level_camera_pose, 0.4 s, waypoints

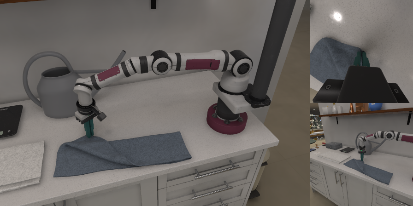R -279 700 729, -10 99 8, 66 1 75, 4. Camera 1628, -1 60 80, 100 1 0
R430675432490599508566501575004

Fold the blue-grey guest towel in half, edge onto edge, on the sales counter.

R428657425477597510553504585004
